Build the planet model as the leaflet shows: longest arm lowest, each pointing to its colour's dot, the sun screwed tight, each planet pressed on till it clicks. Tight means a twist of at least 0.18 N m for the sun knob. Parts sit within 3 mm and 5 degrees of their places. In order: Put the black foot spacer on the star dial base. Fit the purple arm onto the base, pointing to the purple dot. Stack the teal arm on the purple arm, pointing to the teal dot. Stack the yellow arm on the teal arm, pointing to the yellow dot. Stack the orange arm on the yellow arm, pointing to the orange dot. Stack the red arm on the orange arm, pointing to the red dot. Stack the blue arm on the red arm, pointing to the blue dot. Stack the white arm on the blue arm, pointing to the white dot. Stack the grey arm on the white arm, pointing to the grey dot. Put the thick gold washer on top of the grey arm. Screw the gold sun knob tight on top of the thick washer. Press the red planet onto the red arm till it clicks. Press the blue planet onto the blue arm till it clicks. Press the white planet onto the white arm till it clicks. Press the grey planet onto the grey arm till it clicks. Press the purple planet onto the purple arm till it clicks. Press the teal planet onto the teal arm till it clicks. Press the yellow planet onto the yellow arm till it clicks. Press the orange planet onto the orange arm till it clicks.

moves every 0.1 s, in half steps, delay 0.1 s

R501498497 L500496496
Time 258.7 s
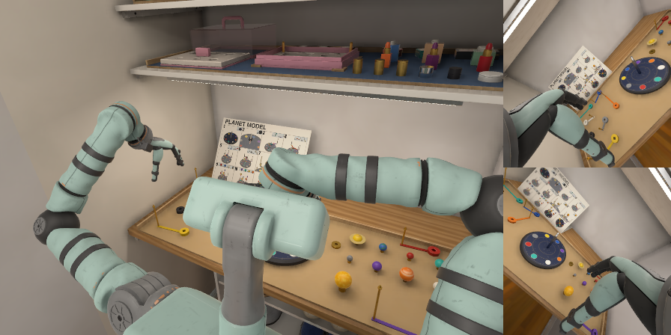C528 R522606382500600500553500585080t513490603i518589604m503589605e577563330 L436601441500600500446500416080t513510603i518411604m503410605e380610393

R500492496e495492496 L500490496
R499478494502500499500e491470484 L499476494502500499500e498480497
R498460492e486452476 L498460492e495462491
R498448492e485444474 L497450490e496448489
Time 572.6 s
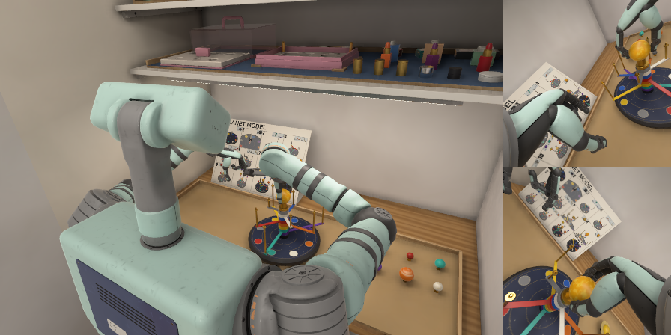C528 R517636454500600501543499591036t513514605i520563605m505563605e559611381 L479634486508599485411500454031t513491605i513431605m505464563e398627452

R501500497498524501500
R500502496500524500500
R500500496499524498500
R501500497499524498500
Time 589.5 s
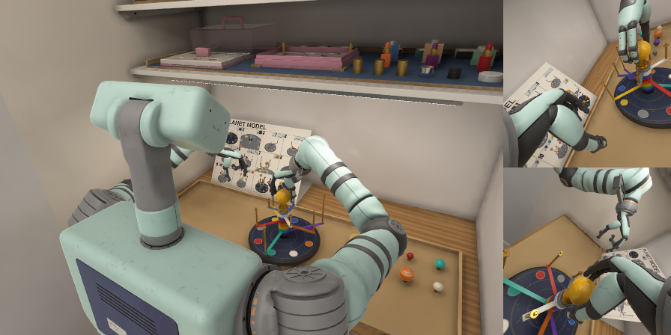C528 R516635454499600500421500561058t513504604i520575606m505574605e562615377 L479634486508599485411500454031t513491605i513431605m505464563e398627452

R499498498500412500500
R500496496502442499500
R500496496502478499500
hold
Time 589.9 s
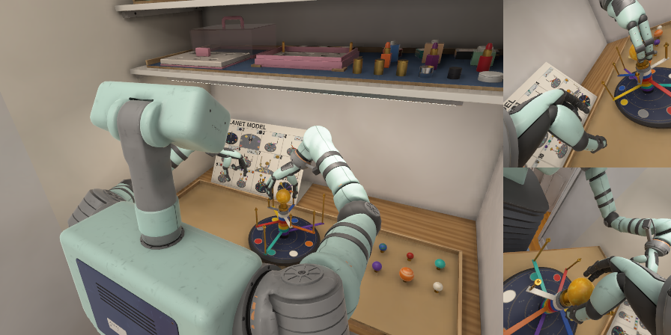C528 R516635454499600500400499506058t513504604i520575606m505574605e552609386 L479634486508599485411500454031t513491605i513431605m505464563e398627452

hold
hold
hold
R501496497t500506500i500497500m500496500
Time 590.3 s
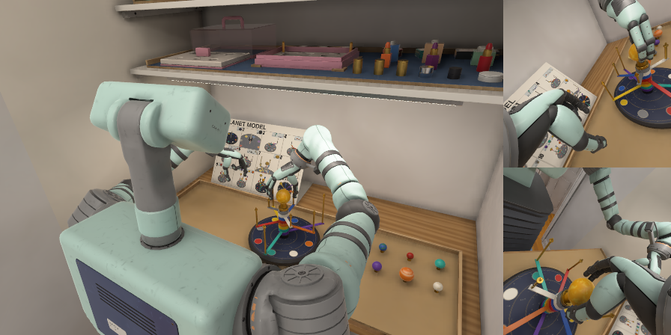C528 R516635453499600500400499504058t513504604i520575606m505574605e551609386 L479634486508599485411500454031t513491605i513431605m505464563e398627452

R502494499i500496500m500495500
Ri500496500
Rt500505500i500496500m500495500
Rt500505500i500496500m500495500
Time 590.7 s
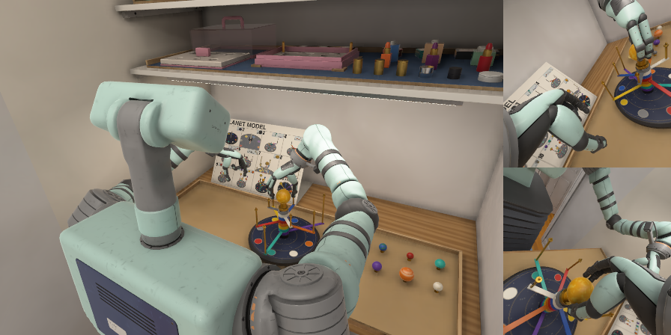C528 R516635454499600500400499504049t513509604i520572606m505570605e551609386 L479634486508599485411500454031t513491605i513431605m505464563e398627452

Ri500495500m500495500
Rt499499500i500496500m500495500
Ri500495500m500495500
Ri500495500m501500500
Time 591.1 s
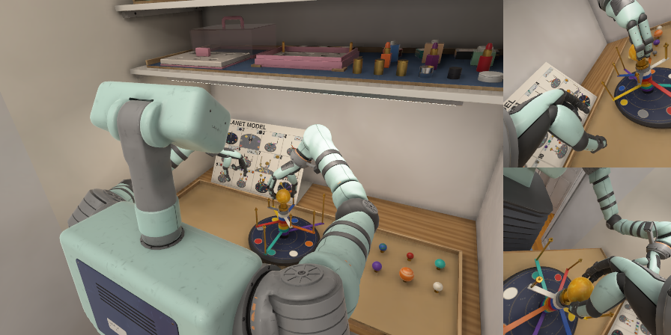C528 R516635454499600500400499504042t513511605i520567606m505565606e551609386 L479634486508599485411500454031t513491605i513431605m505464563e398627452

Ri500495500
Rt500504500i500499500m500497499
Rt501512499i500495499m500493498
Rt501519497i499492498m499490497
Rt501516497i499491498
R500498496500502500500t500512498i499493498m500493498
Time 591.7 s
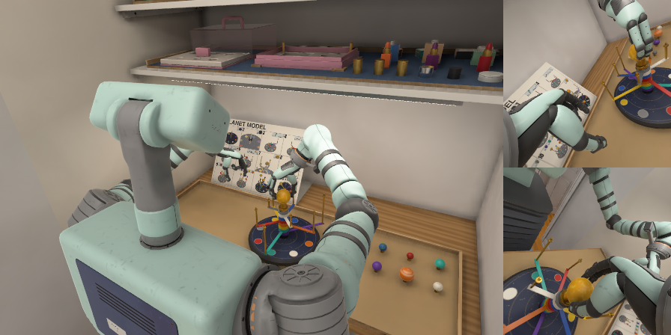C528 R516635454499600500400499504038t513512604i520564605m506564605e551609386 L479634486508599485411500454031t513491605i513431605m505464563e398627452

R500498496500506500500i499493499
R503498496500514500500
R503498496500522500500
R503498496500528500500t502513498
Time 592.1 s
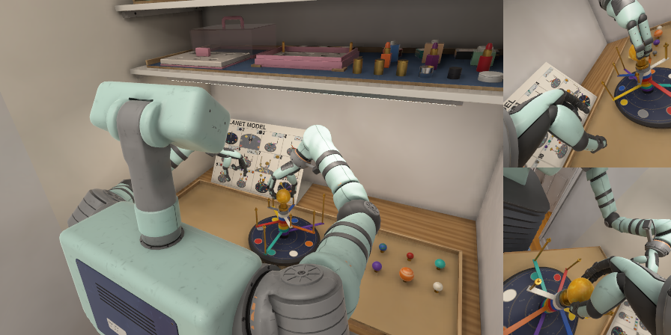C528 R516635454499600500400500510038t512512604i520563605m506563605e553609385 L479634486508599485411500454031t513491605i513431605m505464563e398627452

R503500496500532500500t502515498i499492499m499492498
R503498496500532500500t502513498i499493499
R501498497500530500500t502515498i499492499
R501500497500530500500t502517497i499491498m500491498
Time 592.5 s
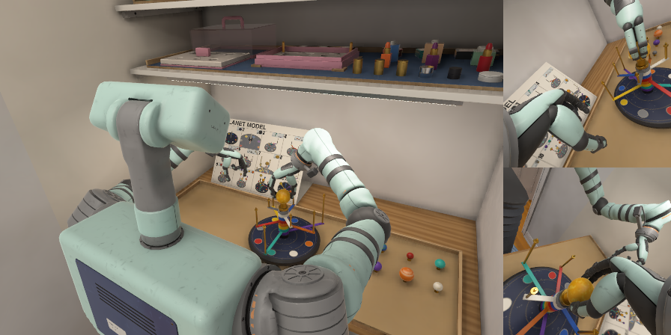C528 R516635454500600500405500532038t512512604i520563605m505563605e557612382 L479634486508599485411500454031t513491605i513431605m505464563e398627452

R503500496500532500500t501518497m500490498
R503498496500532500500
R503498496500532500500
R503500496501532502500
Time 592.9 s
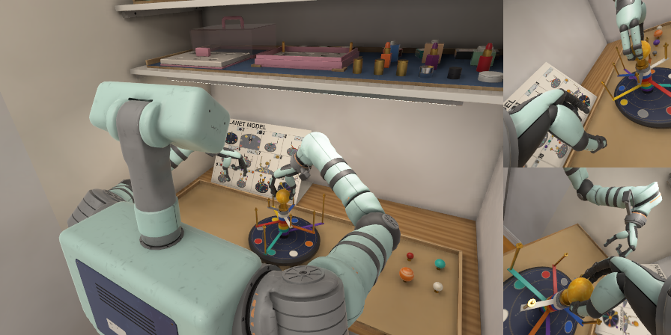C528 R516635454500600500416500554037t512513604i520563605m505563605e561613378 L479634486508599485411500454031t513491605i513431605m505464563e398627452

R503498496500530500500
R503498496500530500500
R503500496500532500500
R503500496500532500500
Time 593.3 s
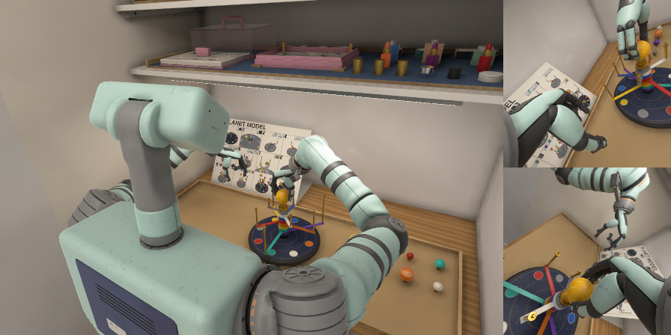C528 R516635454500600500431500572037t512513604i520563605m505563605e564614376 L479634486508599485411500454031t513491605i513431605m505464563e398627452

R503498496500530500500
R503498496500530500500
R503498496500532500500
R503498496500532500500
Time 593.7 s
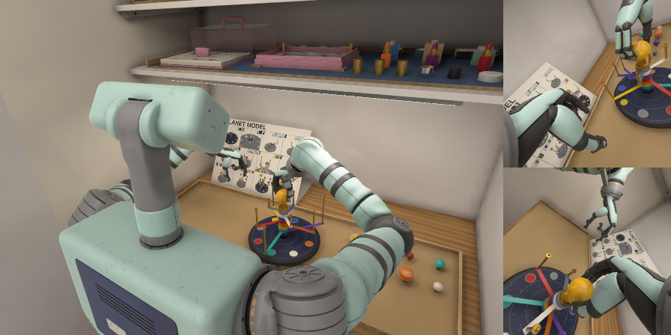C528 R516635454500600500450500586037t512513604i520563605m505563605e566613374 L479634486508599485411500454031t513491605i513431605m505464563e398627452

R503498496500530500500
R503498496500530500500
R502498495500532500500
R502498495500532500500
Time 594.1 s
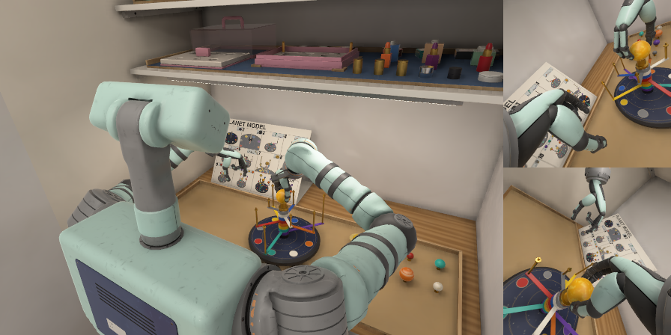C528 R517635454499600500472500596037t512513604i520563605m505563605e566611374 L479634486508599485411500454031t513491605i513431605m505464563e398627452

R501500497500530500500
R503498496500530500500
R502498495499532498500
R501498497499530498500
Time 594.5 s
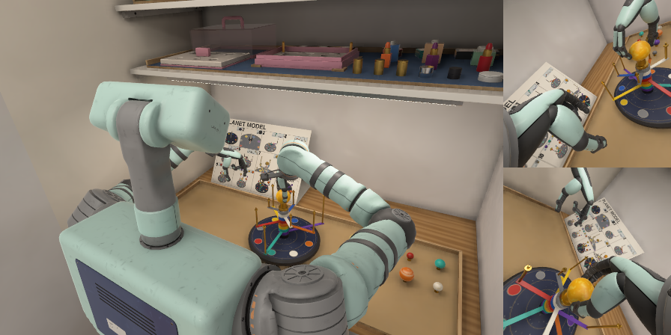C528 R517635454499600501495499600037t512513604i520563605m506564605e566608376 L479634486508599485411500454031t513491605i513431605m505464563e398627452

R503498496500522500500t503517497
R502498495500516500500
R501496497500498500500
hold
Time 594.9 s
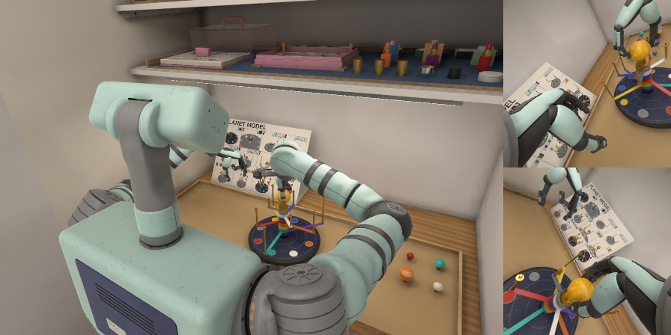C528 R517635454500600500513500599037t511513604i520563605m506564606e564606377 L479634486508599485411500454031t513491605i513431605m505464563e398627452

Rt505518497
hold
hold
R500498496500504500500
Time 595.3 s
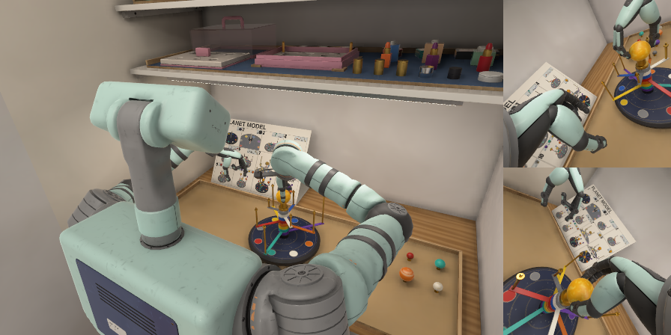C528 R517635454500600500509500600037t512513604i520562605m506563606e565606377 L479634486508599485411500454031t513491605i513431605m505464563e398627452

R502498495500506500500
R501496497500508500500
R501498497500508500500
R502498495500508500500
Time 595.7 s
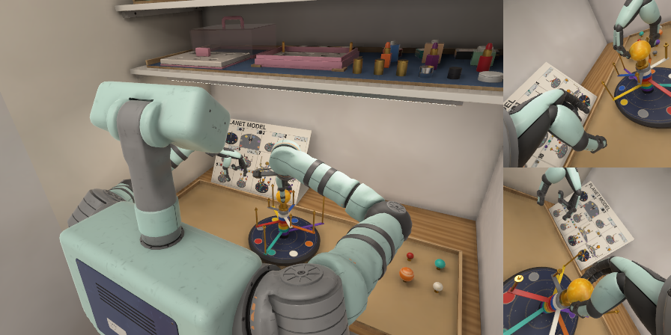C528 R517635454500600500514500599037t512513604i520562605m506563606e564606377 L479634486508599485411500454031t513491605i513431605m505464563e398627452

R502498495500508500500
R500498496500508500500
R500498496500508500500
R500498496500508500500
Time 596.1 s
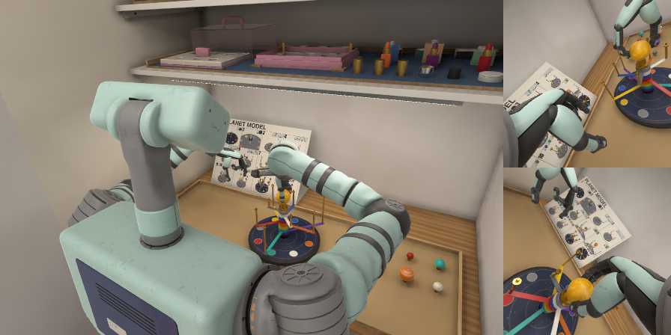C528 R517635454500600500519500598037t512513604i520563605m506563606e564605378 L479634486508599485411500454031t513491605i513431605m505464563e398627452

R501498497500508500500
R501498497500508500500
R500498496500508500500
R500498496500508500500
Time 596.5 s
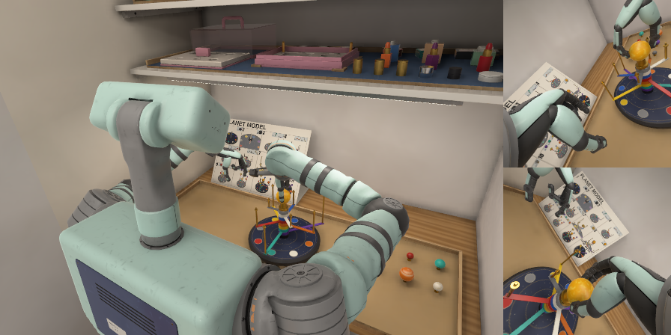C528 R517635454500600500524500597037t512513604i520563605m506563606e563604379 L479634486508599485411500454031t513491605i513431605m505464563e398627452

R501498497500508500500
R501498497501506502500
R502498495500504500500
R502498495500504500500
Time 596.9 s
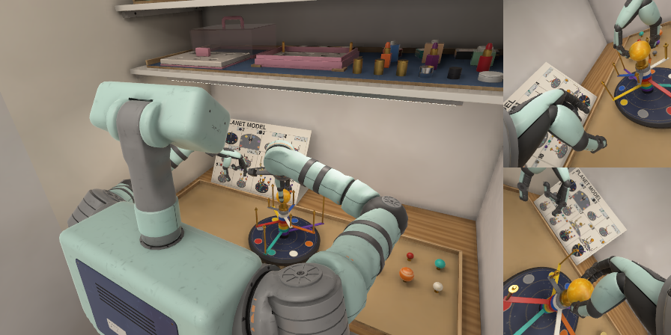C528 R517635454500600500529500596037t511513604i520562605m506563606e563603379 L479634486508599485411500454031t513491605i513431605m505464563e398627452

R501498497500504500500
R502498495500504500500
hold
R501498497500504500500t506517497m499489496
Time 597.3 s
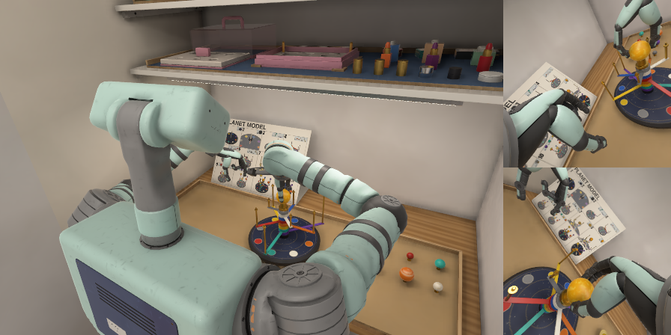C528 R517635454500600500530500595037t511513604i520563605m506564606e562603379 L479634486508599485411500454031t513491605i513431605m505464563e398627452

hold
R502498495500504500500
hold
R501498497500504500500
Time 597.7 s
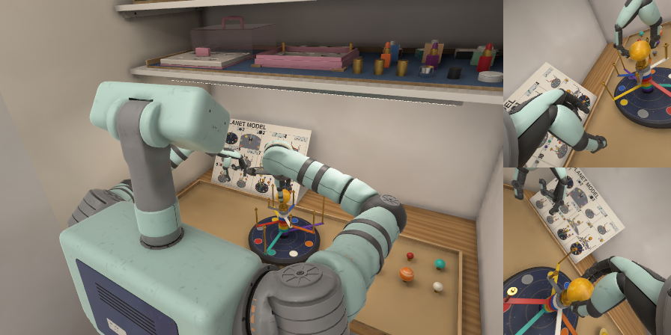C528 R517635454500600500532500595037t512513604i520563605m505564605e562603380 L479634486508599485411500454031t513491605i513431605m505464563e398627452

hold
R500498496502504499500
hold
R500498496500504500500
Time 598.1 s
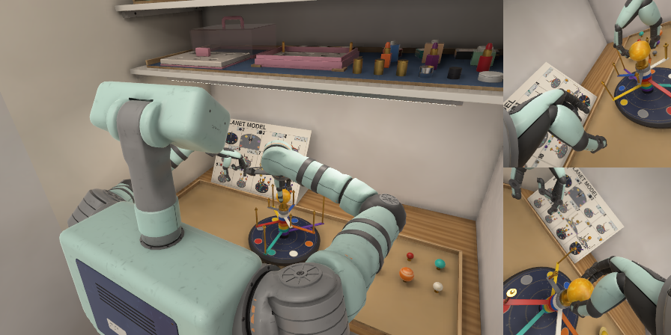C528 R517635454500600501534499594037t512513604i520562605m505563605e562603380 L479634486508599485411500454031t513491605i513431605m505464563e398627452

hold
R500498496500504500500
hold
R502498495501504502500
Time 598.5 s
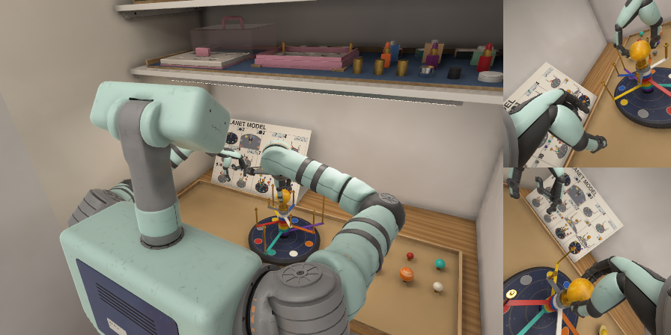C528 R517635454500600500536500593037t512513604i520562605m505564605e562602380 L479634486508599485411500454031t513491605i513431605m505464563e398627452

R500496496500500500500t507518497i498492499
hold
hold
hold
